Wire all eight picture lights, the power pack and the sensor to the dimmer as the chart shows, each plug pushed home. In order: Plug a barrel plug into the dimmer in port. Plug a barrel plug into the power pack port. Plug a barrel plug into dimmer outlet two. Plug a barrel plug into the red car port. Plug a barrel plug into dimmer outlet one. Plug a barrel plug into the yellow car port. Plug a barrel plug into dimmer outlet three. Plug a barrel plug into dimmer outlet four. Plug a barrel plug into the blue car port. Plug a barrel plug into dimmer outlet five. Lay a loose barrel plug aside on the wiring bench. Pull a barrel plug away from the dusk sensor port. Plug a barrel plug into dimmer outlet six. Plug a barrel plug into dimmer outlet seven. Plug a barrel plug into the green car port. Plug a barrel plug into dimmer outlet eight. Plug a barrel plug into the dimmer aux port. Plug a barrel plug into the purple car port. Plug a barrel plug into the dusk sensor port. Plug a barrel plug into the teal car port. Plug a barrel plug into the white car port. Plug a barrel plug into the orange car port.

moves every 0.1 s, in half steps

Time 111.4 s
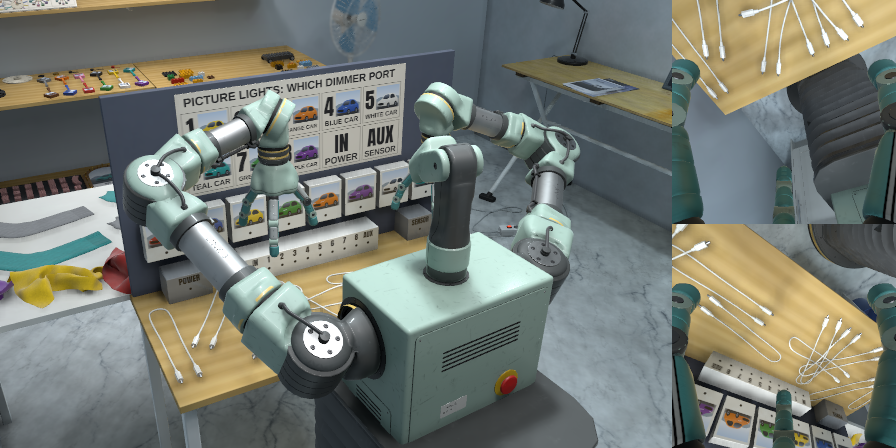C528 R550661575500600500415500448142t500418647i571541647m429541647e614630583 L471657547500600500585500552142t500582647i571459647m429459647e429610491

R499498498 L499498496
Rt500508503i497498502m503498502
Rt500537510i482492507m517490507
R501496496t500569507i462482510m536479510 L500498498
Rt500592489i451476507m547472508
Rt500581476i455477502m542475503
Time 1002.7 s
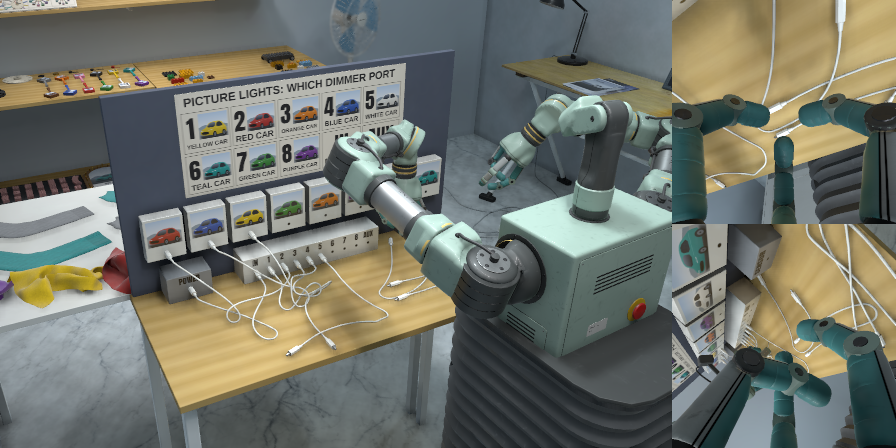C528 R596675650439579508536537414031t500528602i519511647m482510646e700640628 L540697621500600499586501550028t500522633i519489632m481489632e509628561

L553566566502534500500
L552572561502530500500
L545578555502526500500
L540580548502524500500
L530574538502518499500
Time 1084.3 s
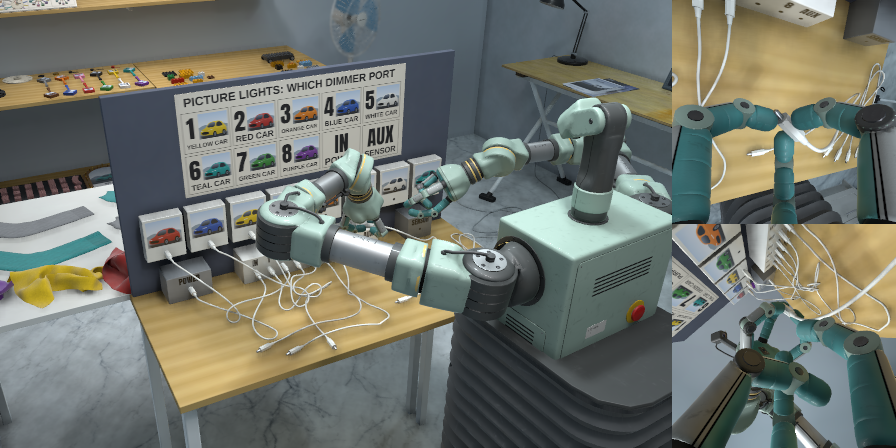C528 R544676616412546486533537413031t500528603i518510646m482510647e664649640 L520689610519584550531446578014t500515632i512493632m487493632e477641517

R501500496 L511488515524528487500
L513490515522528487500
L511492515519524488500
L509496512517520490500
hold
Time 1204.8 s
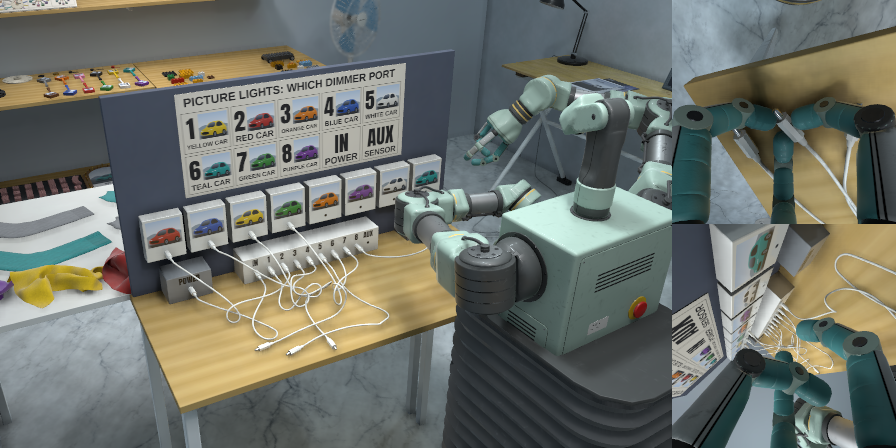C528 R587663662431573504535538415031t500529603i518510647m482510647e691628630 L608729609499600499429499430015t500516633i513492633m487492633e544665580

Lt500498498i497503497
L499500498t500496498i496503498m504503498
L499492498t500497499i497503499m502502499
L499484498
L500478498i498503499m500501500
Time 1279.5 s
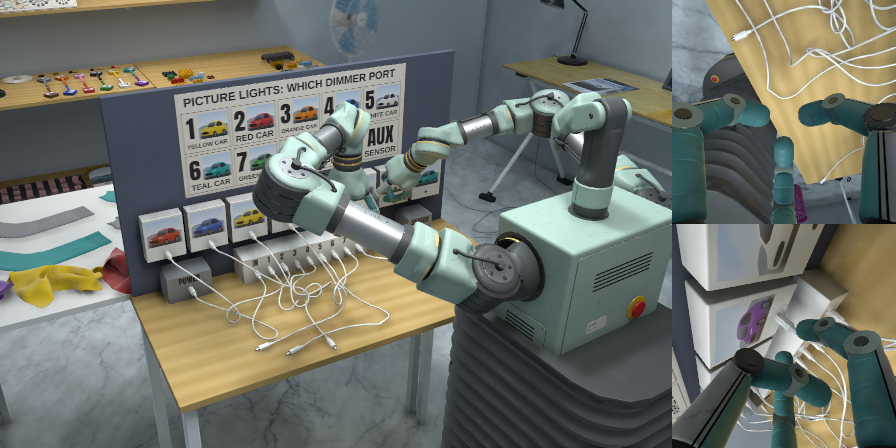C528 R530683648451576542523558422031t500529602i519510646m482510646e625624631 L505669568500600500440500580028t500522633i519489633m481489632e481613502

R600446521488490507500
R605456526486490509500
R604460528486488509500
R602460530486488509500e623510510
R600458529485486511500
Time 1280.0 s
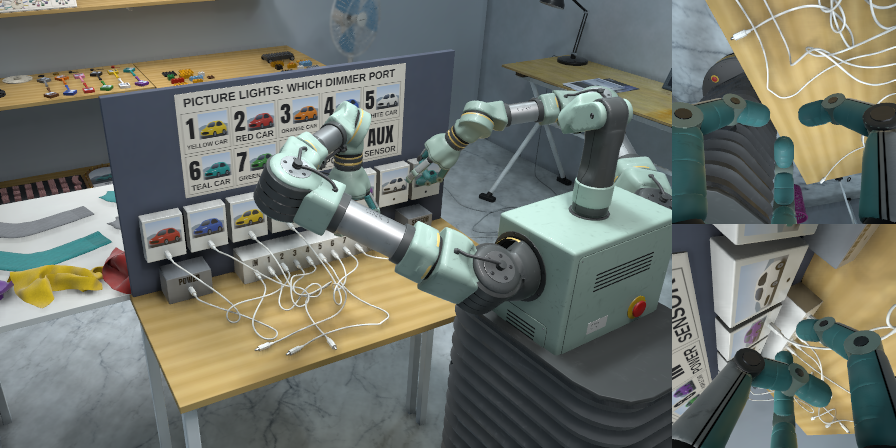C528 R552674654442576530526551418031t500529602i519510646m482510646e654623636 L506669568500600500440500580028t500522633i519489633m481489632e481613502

R600456527483486510500
R603454526483486510500
R601452525481484510500
R597454524481484510500
R585460522482484508500
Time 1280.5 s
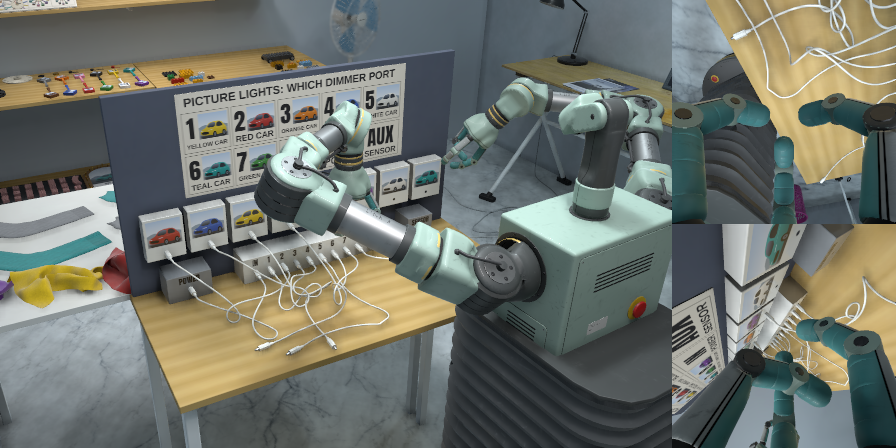C528 R574664660434574512532542415031t500529602i519510646m482510646e679628634 L506669568499600500440500580028t500522633i519489633m481489632e481613502

R568466516486486507500
R541478509491490504500
R518490502
hold
hold
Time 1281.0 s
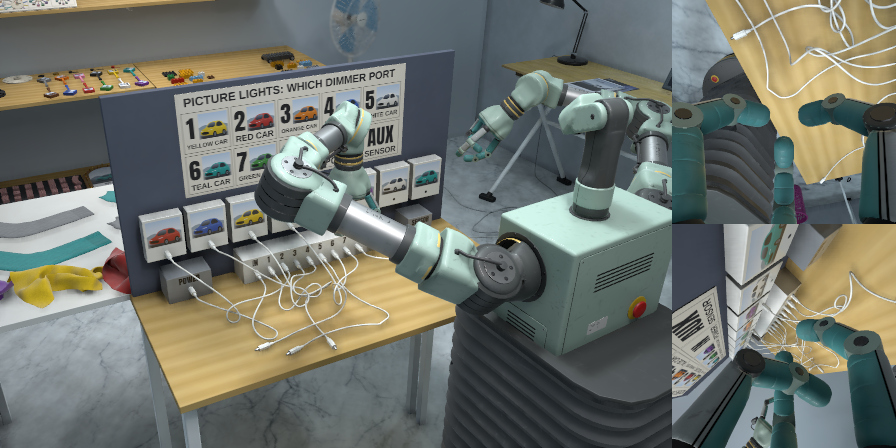C528 R581661661432573504535538415031t500528602i519510646m482510646e686630633 L506669568499600500440500580028t500522633i519489633m481489632e481613502

hold
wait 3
R499496496
hold
hold
hold
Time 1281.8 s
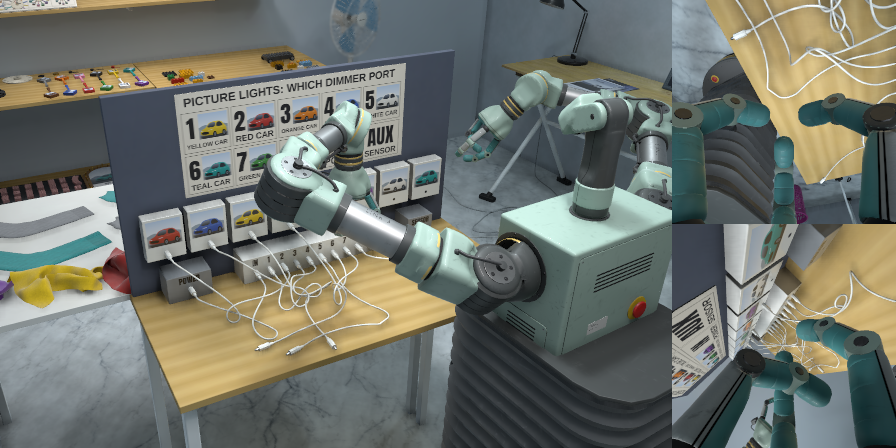C528 R581660661432573504535538415031t500528602i519510646m482510646e686630633 L506669568499600500440500580028t500522633i519489633m481489632e481613502

R500498498 L522500509500490500500
L546502523500480500500
L571504539500468500500
L585506548500462500500
L595510551500458500500
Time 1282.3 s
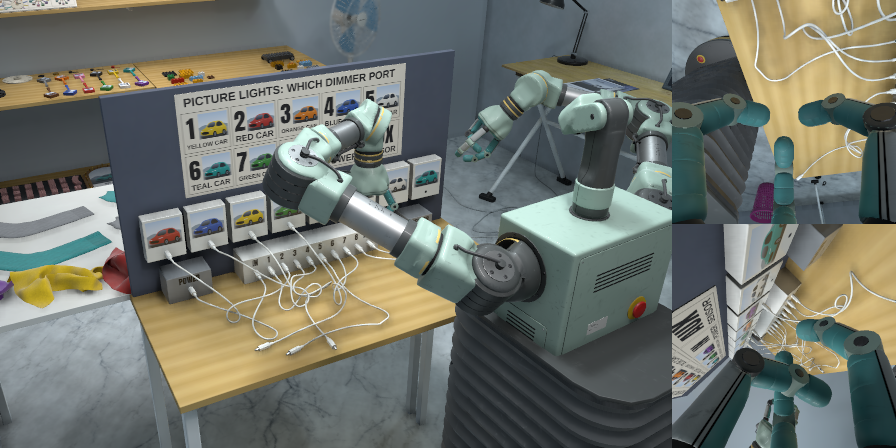C528 R581661661432573504535538415031t500529602i519510646m482510646e686630633 L518670576499600499425500567028t500522633i519489633m481489632e483612512

L597512549500456500500e536494593
L596514547500456500500
L594516546502456500500
L592518544502456499500
L591520544502454499500
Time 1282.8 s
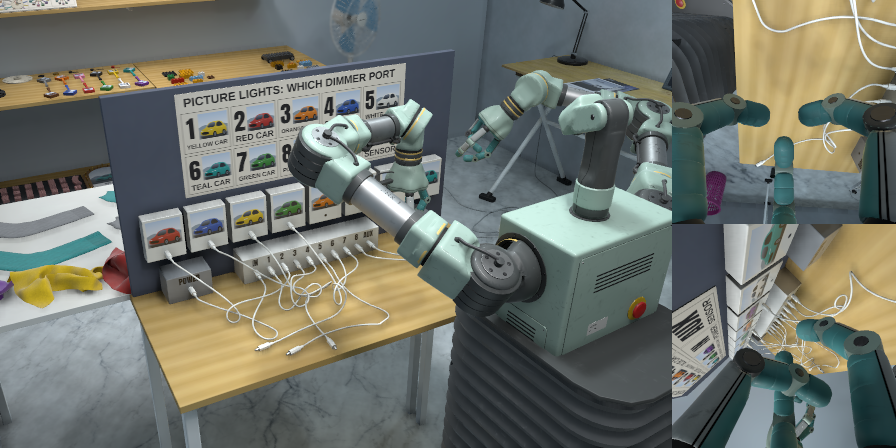C528 R581661661432573504535538415031t500529602i519510646m482510646e686630633 L540674587499600499407499538028t500522633i519489633m481489632e492612533

L587520541500454498500
L586522538500454500500
L584522538502456500500
L584524536502456500500
L580524535502456499500
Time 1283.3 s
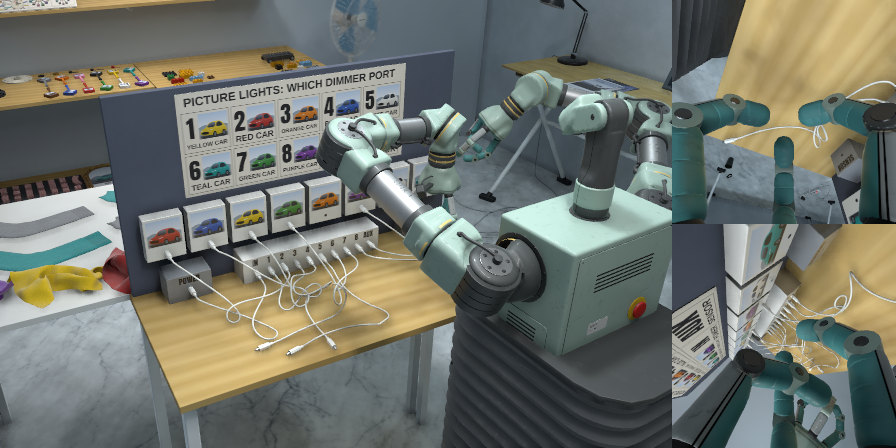C528 R581661661432573504535538415031t500529602i519510646m482510646e686630633 L559680597499600499400499503028t500522633i519489633m481489632e504615551

L579526533500456498500
L575530532500456498500
L573532529500456500500
L574534527502456500500
L572536525502456500500
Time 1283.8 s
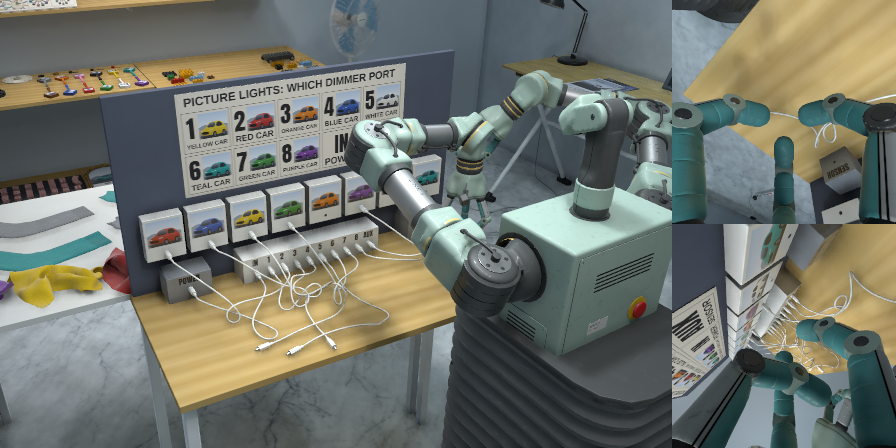C528 R581661661432573504535538415031t500528602i519510646m482510646e686630633 L576687604499600499405499469028t500522633i519489633m481489632e517621565

L572540525502456500500
L570542524502456500500
L570544524502456500500
L571546523502456499500
L571550523502456499500
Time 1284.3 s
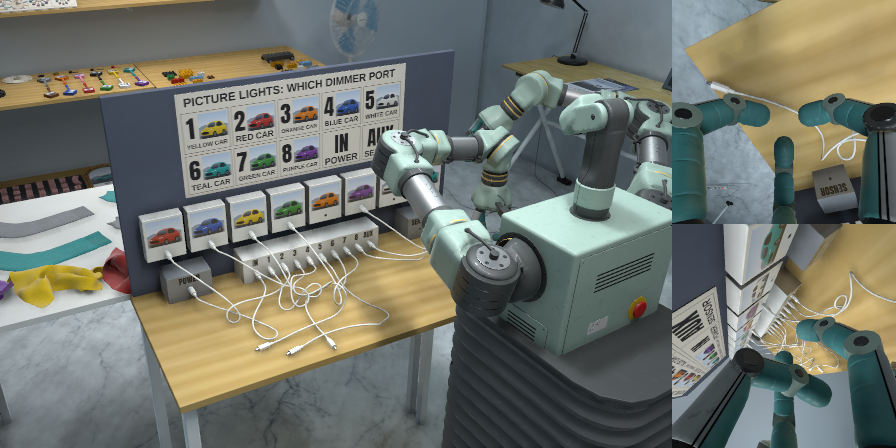C528 R581661661432573504535538415031t500529602i519510646m482510646e686630633 L593698611499600499421499438028t500522633i519489633m481489632e532629575

L571556523502456499500e561586537
Re498496500 L571560523500456500500e561638537
Re496496501 L569566522500456500500e567670528
L569574522500458500500e579668514
L565584521502460500500e586650501
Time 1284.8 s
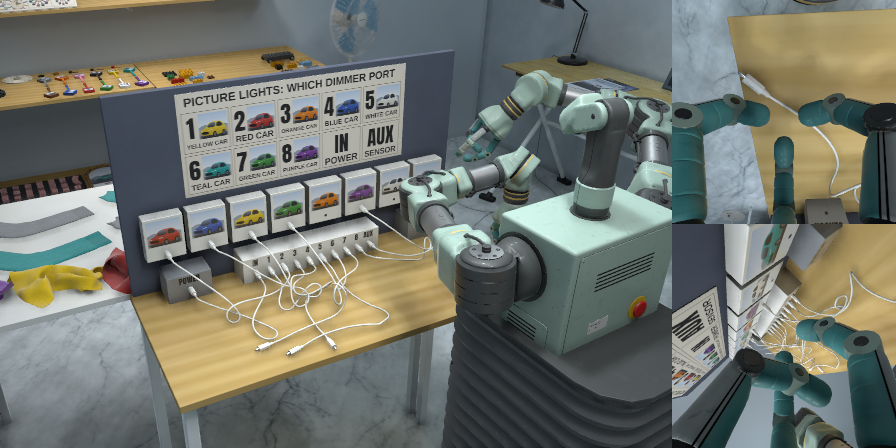C528 R581661662432573504535538415031t500529602i519510646m482510646e686629632 L609713617500600499446499416028t500522633i519489633m481489632e547657582

L556582517502468500500
L542572512502476500500
L523544505502486500500
L510520500
hold
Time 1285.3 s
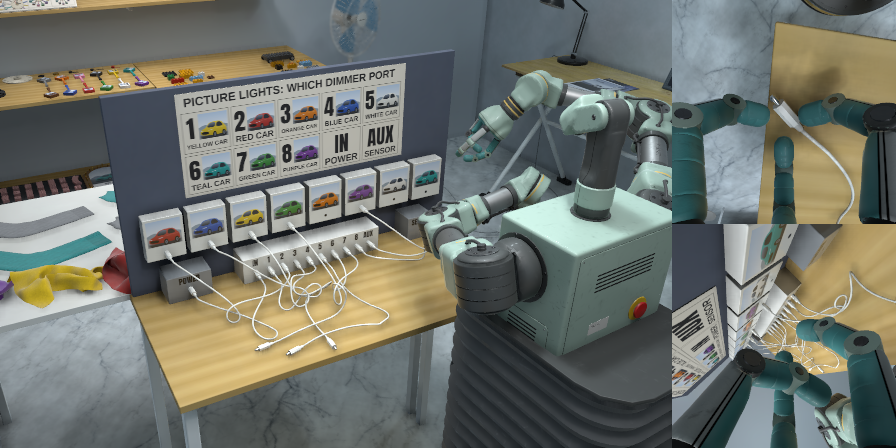C528 R581661661432573504535538415031t500528602i519510646m482510646e686629632 L616725619499600499459499409028t500522633i519489633m481489632e559675580

hold
hold
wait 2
L497498497
L495498495
hold
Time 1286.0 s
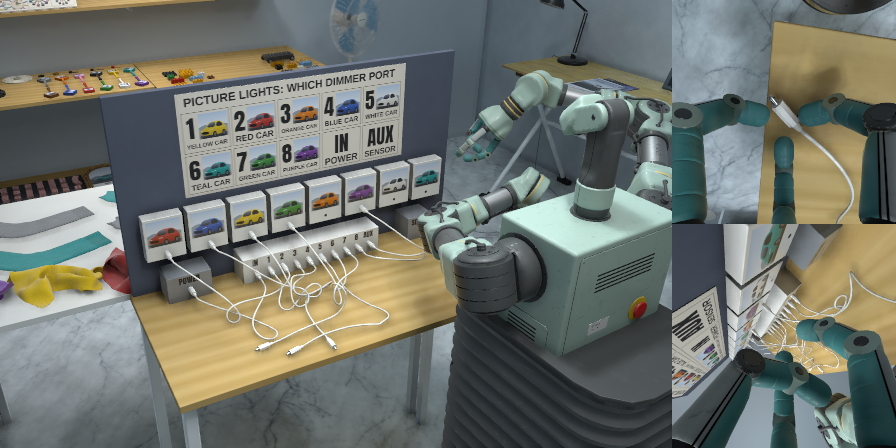C528 R581661661432573504535538415031t500528602i519510646m482510646e686629632 L616725619500600499459499409028t500522633i519489633m481489632e558675580

hold
hold
L505500497
L511506496
L511510496
L505512497
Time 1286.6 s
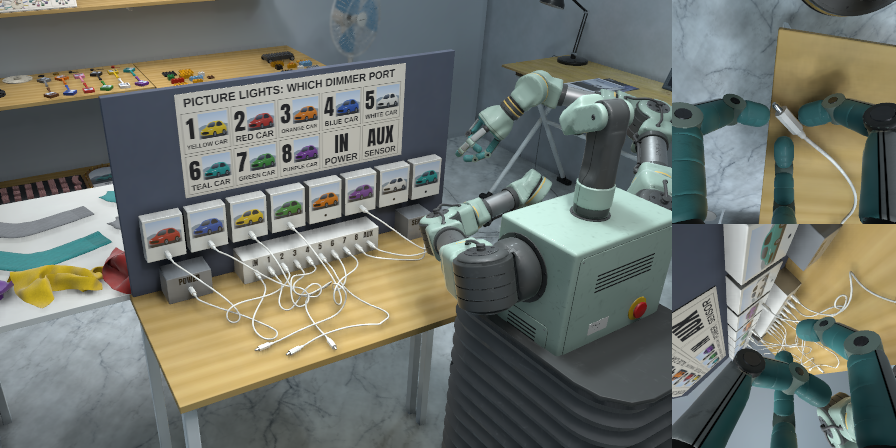C528 R581661661432573504535538415031t500528602i519510646m482510646e686629632 L617727619500600499459499409028t500522633i519489633m481489632e559676580

L500510498
L499508498
hold
hold
hold
hold
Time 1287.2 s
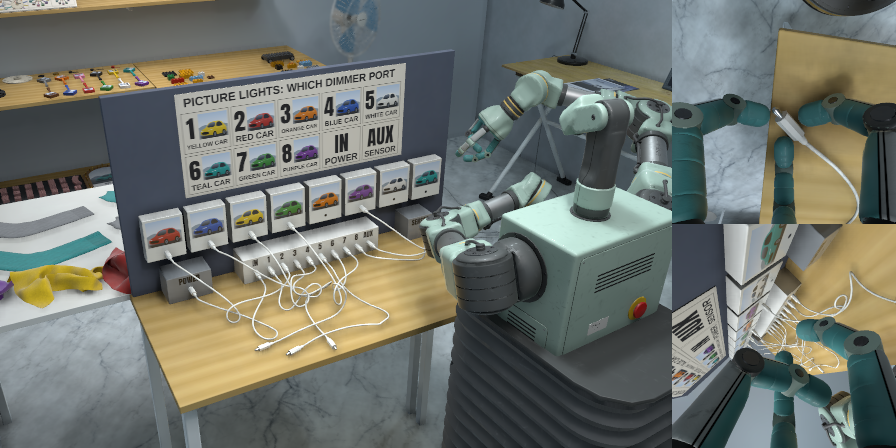C528 R581661661432573504535538415031t500529602i519510646m482510646e686629632 L617729619499600499459499409028t500522633i519489633m481489632e560678580

Lt500495499i496502500m503502500
Lm504502500
Lt500495500i495502500m504502500
Lt500496500i495502500m504502500
Li496503500m504502500
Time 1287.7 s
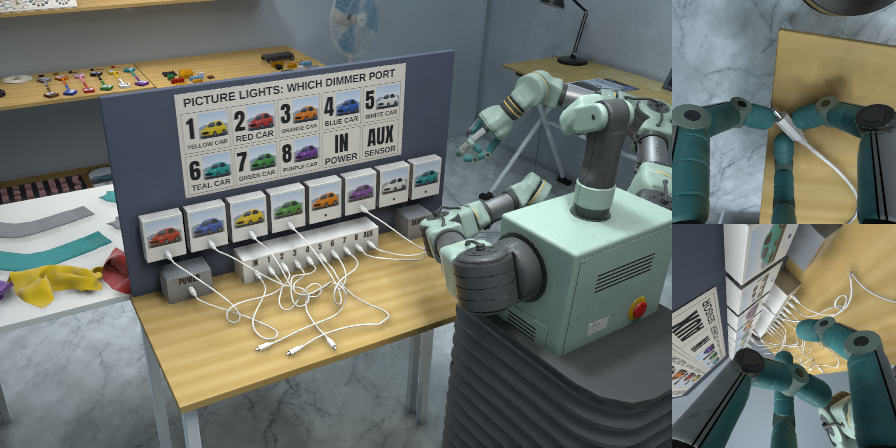C528 R581661661432573504535538415031t500529602i519510646m482510646e686629632 L617728619500600499459499409017t500516633i514491633m485491632e560678580

Lt500501500i496503500m504502500
Lt500501500i499501499m500501500
Lt500498498i497502497m502502498
Lt500495497i496503496m503502497
Li497502498
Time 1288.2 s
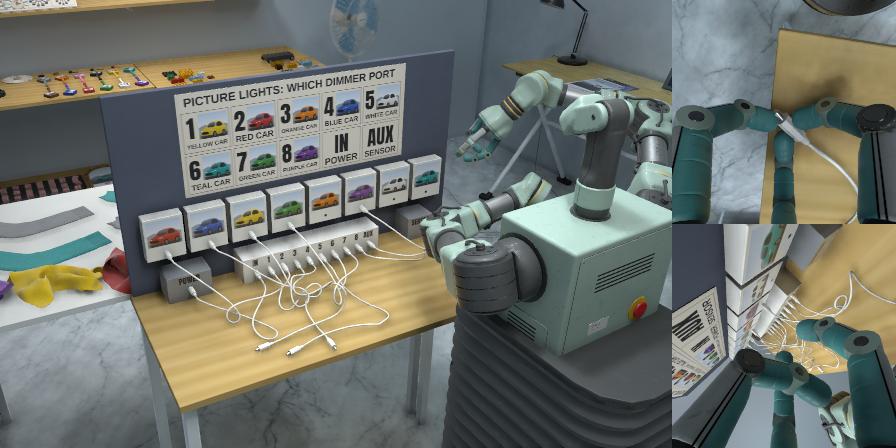C528 R581661661432573504535538415031t500529602i519510646m482510646e686629632 L617728619500600499459499409013t500516632i511492632m488493631e560678580

Lt500496498i497503498
hold
Lm501502499
L499490498e504502499
L496482499502502500500
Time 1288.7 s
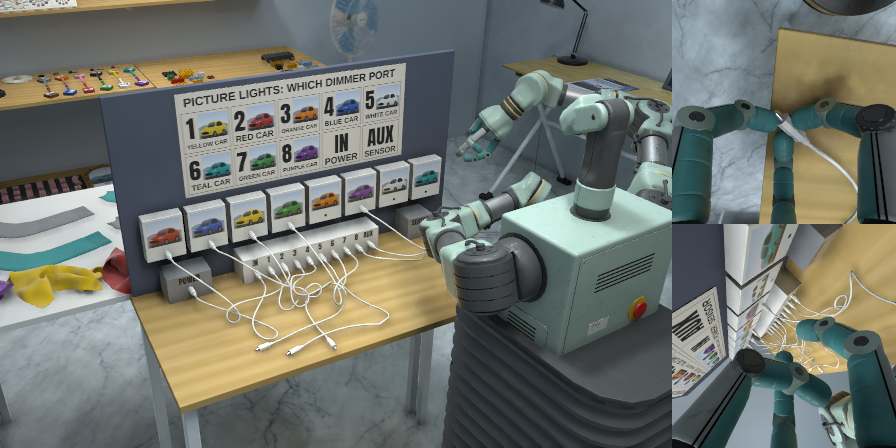C528 R581661661432573504535538415031t500528602i519510646m482510646e686629632 L617728619500600499459499409013t500516632i511492632m489493631e560678580

L496476499
L494474499500504500500
L494474499
L494476499
L497482497500502500500
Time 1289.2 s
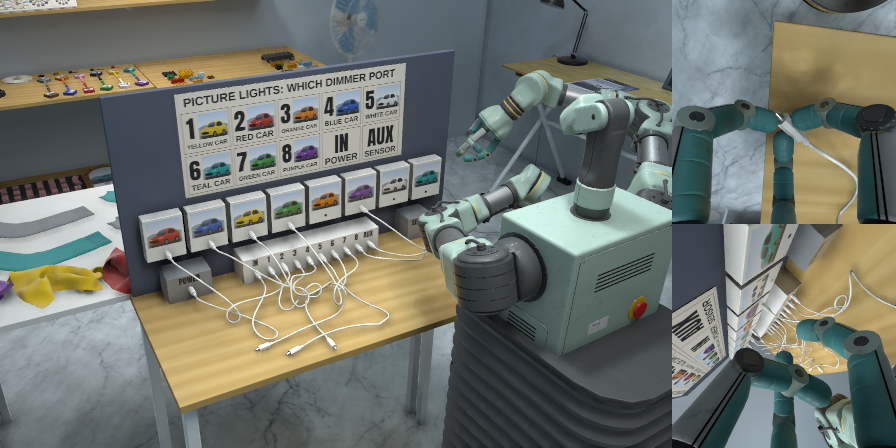C528 R581661661432573504535538415031t500529602i519510646m482510646e686629632 L616723619500600499457499410013t500516632i511492632m489493631e559675580

hold
hold
hold
L489484493500506500500t500496498i499504499m500503500
L479468491500512500500
L468450488500518500500
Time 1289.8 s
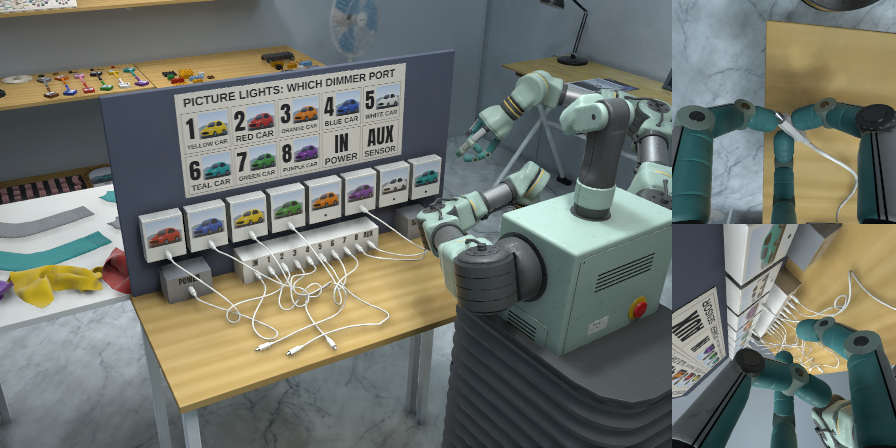C528 R581661661432573504535538415031t500529602i519510646m482510646e686629632 L614720619499600499454499411013t500516632i511493632m488493631e557673581

L462438487500524500500
L457432484500530500500t500497498i500502499m500501499
L455432483500534500500
L457440484500536500500
L458446486500536500500m500502500
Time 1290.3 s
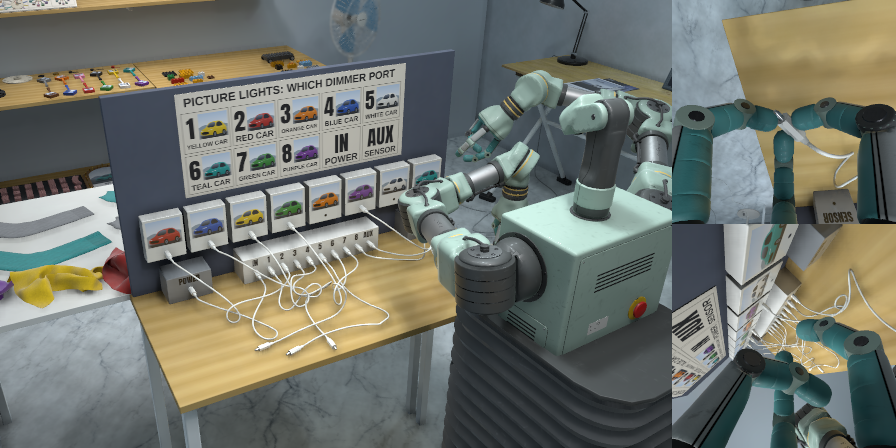C528 R581661661432573504535538415031t500529602i519510646m482510646e686629632 L605707616499600500435499424013t500516632i512493632m488493631e546662581

L460454489498538500500
L461456491498538500500
L465462492498538501500
L467464492500538502500
L468468495500538502500
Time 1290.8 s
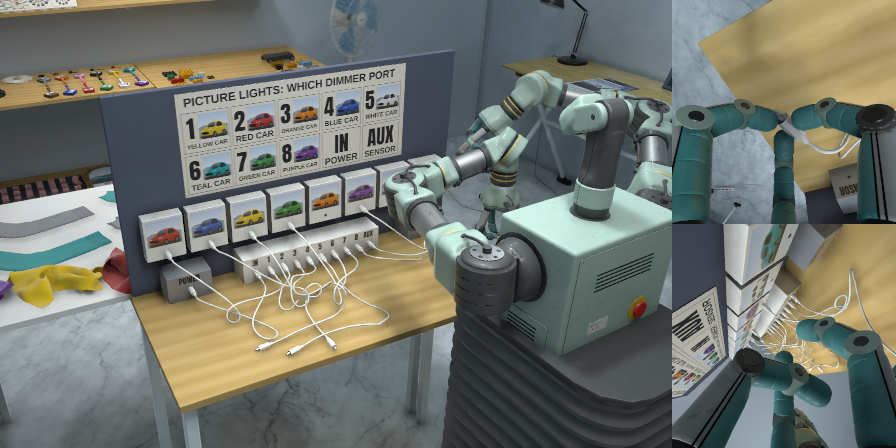C528 R581661661432573504535538415031t500528602i519510646m482510646e686629632 L597698614499600499415499447013t500516632i512493632m488493632e538653580

L468470495500538502500
L470472495498538501500
L472474496500538502500
L474476496500538502500
L474476498499538504500
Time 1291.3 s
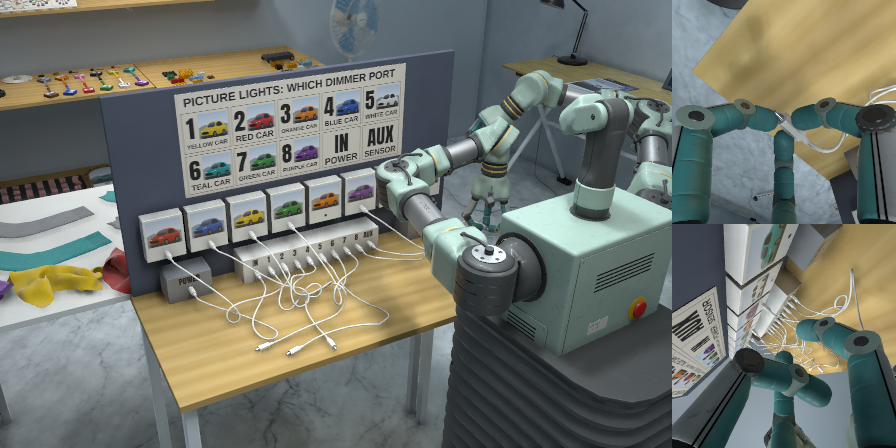C528 R581661661432573504535538415031t500529602i519510646m482510646e686629632 L590692614497600499403497474013t500516632i512493632m488493632e533646578

L474478498499538504500
L476480498499538504500
L476484498500538502500
L475486500500538502500
L473488500501538504500e487486493
